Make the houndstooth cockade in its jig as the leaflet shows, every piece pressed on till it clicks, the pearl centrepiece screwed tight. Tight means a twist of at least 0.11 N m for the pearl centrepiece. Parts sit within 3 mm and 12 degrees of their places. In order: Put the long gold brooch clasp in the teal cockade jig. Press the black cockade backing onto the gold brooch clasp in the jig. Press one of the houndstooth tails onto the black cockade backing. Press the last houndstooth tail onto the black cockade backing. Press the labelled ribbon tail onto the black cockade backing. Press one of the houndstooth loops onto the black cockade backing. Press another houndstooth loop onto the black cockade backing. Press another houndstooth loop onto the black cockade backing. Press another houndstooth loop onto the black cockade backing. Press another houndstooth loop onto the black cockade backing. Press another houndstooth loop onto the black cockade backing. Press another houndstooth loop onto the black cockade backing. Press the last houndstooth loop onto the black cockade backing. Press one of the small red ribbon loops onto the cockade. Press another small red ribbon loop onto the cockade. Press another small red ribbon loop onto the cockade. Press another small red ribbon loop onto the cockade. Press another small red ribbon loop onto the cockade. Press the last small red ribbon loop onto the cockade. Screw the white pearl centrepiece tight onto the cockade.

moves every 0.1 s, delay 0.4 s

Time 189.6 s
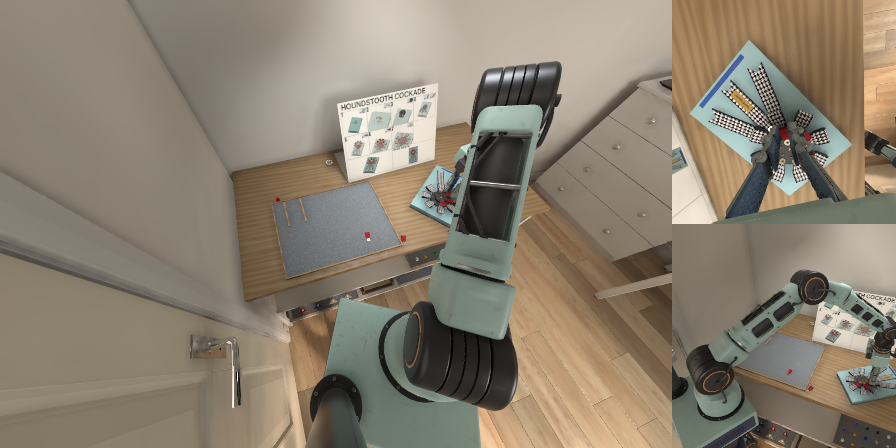C559 R612668388501600505541504409015e564548330

R500501500
R500498500
R500497500
hold
hold
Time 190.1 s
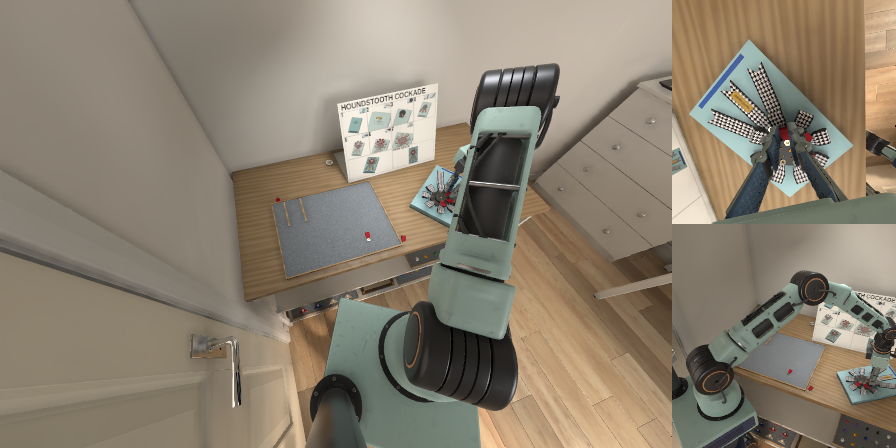C559 R612668388502600505541504409015e564549331

hold
R500500499
R500502499501500499500
hold
R499500500501500499514
R499500500500500500507
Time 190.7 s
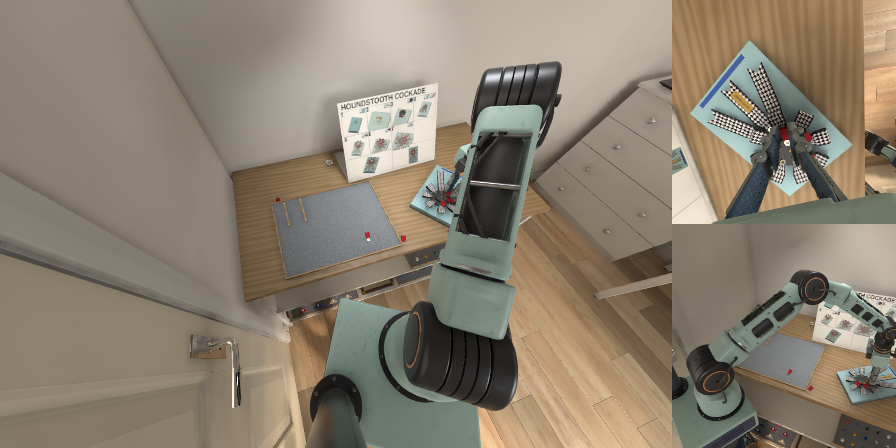C559 R612667388502600505541504409015e564548330

hold
hold
hold
hold
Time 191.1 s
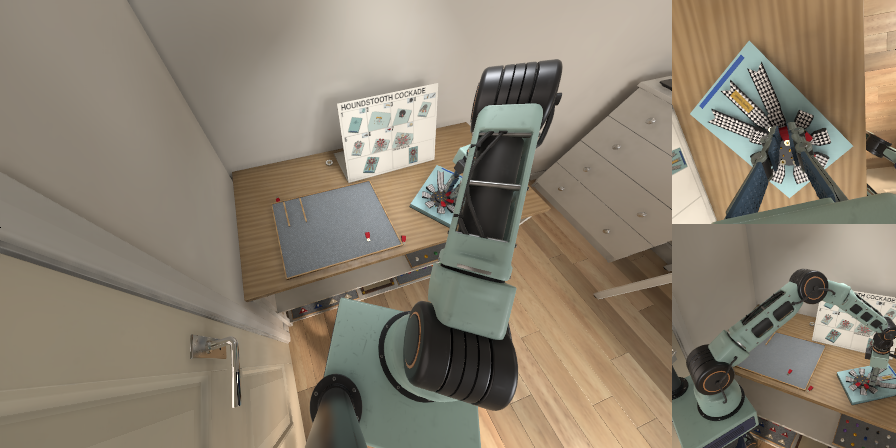C559 R612668388503600507541505409017e563547330

hold
hold
hold
hold
